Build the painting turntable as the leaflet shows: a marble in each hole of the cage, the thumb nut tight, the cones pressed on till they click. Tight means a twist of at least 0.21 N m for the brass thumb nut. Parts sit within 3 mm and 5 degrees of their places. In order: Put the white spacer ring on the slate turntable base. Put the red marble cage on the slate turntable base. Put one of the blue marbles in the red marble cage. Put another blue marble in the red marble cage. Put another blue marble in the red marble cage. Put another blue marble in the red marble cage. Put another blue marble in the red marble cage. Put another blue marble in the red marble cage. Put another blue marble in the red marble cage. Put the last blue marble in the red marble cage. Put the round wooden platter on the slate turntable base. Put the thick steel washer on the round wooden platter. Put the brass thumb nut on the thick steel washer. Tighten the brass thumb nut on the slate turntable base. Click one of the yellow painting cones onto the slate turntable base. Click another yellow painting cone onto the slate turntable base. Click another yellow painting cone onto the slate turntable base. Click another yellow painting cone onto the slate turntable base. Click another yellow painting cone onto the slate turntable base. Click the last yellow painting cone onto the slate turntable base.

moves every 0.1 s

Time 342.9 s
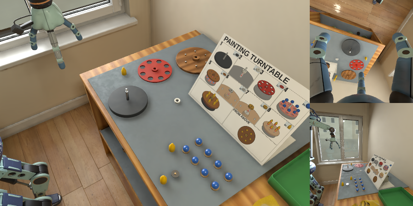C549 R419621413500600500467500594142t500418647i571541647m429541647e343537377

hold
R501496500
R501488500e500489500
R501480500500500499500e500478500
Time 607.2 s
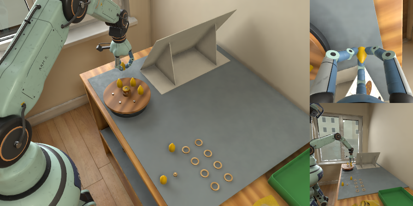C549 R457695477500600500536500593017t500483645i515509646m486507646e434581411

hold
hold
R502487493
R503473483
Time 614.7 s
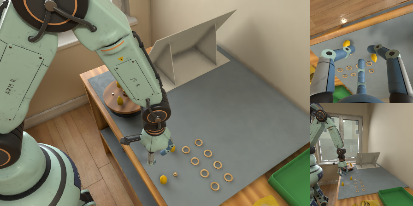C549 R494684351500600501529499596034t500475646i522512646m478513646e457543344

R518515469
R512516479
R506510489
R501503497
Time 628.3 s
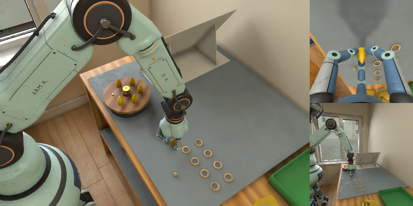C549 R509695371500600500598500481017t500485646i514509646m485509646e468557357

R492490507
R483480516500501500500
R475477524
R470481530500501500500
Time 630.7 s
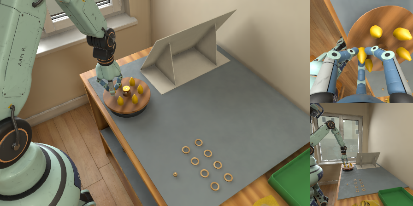C549 R450686429500600500596500470017t500485646i514509646m485509646e433549387

R500505499
hold
hold
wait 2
R499501500
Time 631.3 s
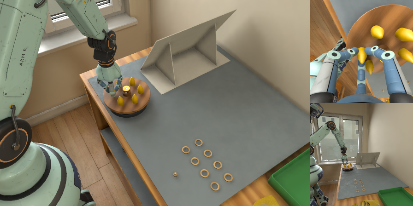C549 R450687429500600500596500471017t500485646i514509646m485509646e433550388

R499503500
R499504500
R500504500
R501504500
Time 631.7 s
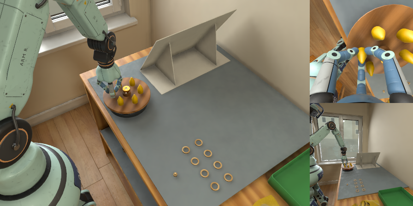C549 R450689429500600500596500471017t500485646i514509646m485509646e433551388

hold
hold
hold
R499503500
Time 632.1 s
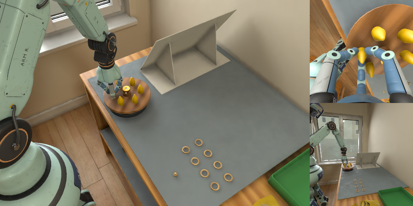C549 R450689429500600500596500471017t500485646i514509646m485509646e434551389

R499505500
R500506500
R500507499
R500507499
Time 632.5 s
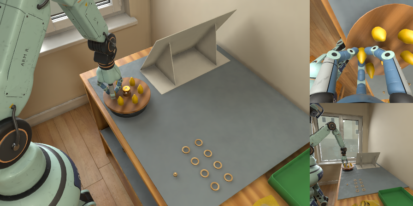C549 R450690429500600500596500471017t500485646i514508646m485509646e434552389

Rt500524486m529483478
hold
hold
R500501500
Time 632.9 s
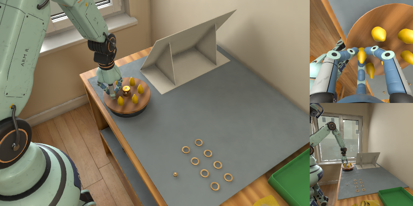C549 R450690429500600500596500471017t500485646i514508646m485509645e434552389

R500497500
R500497500
hold
hold
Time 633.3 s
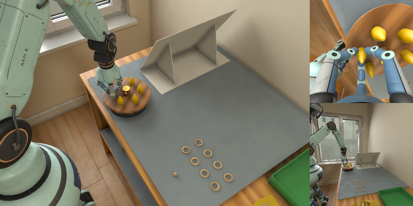C549 R450689429500600500596500471017t500485646i514508646m485509646e433551389

hold
R500501500500499500500t500519490i475486484m525486484
R500502500500498500500t500508496i490494495m510494495
Rt500499500i501500500m499500500
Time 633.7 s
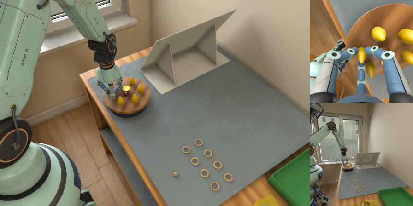C549 R450690429500600500596500472018t500484646i515508646m485509646e434552389

R499498500t500497500i502501500m498501500
R500487500t500496500i504502500m497502500
R502473501500499500500t500499500i501501500m499501500
R510462505501497500500t500493500i505503500m494503500
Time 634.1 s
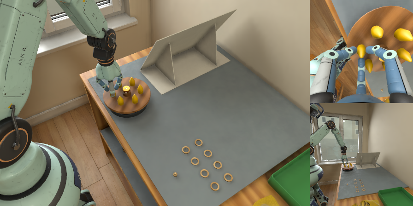C549 R450684429500600500596500473025t500480646i518510646m482511646e432548386

R519458511501496501500i505503500m495503500
R527459516501496501500t500491500i507504500m493504500
R532461519501495501500
R534463520501494501500t500494500i506503500m495503500
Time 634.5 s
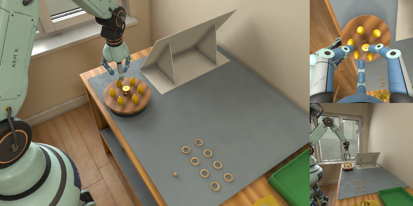C549 R461666435499600502598502479041t500471646i524514646m475514646e432543378

R534464520502494501500t500494500i506503500m495503500
R532464519502494501500t500495500i505503500m495503500
R531463518502494500500t500495500i504503500m496503500
R532461517502494500500i503502500
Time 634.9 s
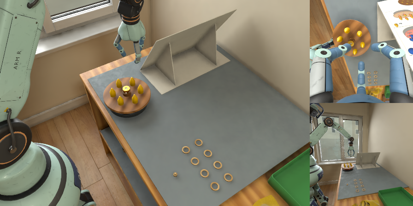C549 R476649444497600505599504489054t500465646i530517647m470518646e436544377

R534463515502494501500
R538466514501495501500
R540472511501495500500
R537479506501496500500
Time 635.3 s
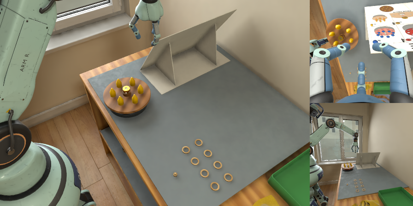C549 R492634449495600507600505497058t500463646i532519647m468519646e443548379

R529487502501497500500
R516495501
R506498500
hold
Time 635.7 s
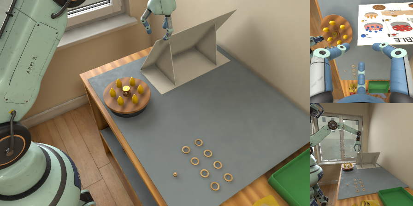C549 R500631449495600508600505500058t500463646i532519647m468519646e447552380

R500500500
B501500500
B508500500
B521500500
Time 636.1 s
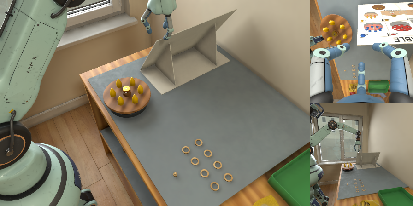C549 R500630450495600508600505500058t500463646i532519647m468519646e448552381

B535501500
B546501500
B555501500
B559501500
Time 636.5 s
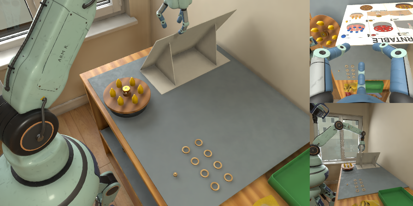C549 R514630458495600508600505500058t500463646i532519647m468519646e464552390

B560501500
B555501500
B549501500
B538500500
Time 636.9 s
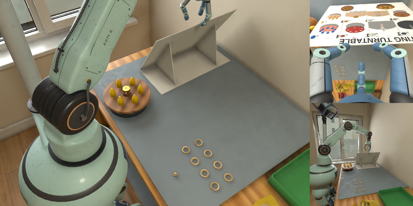C549 R536631472495600508600505500058t500463646i532519647m468519646e485552403

B524500500
B510500500
hold
hold
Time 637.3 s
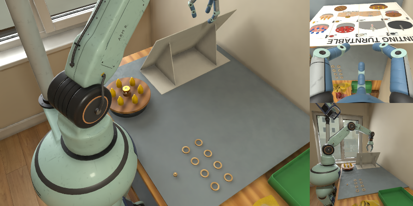C549 R544631476495600507600505500058t500463646i532519647m468519646e491552407

hold
hold
hold
hold
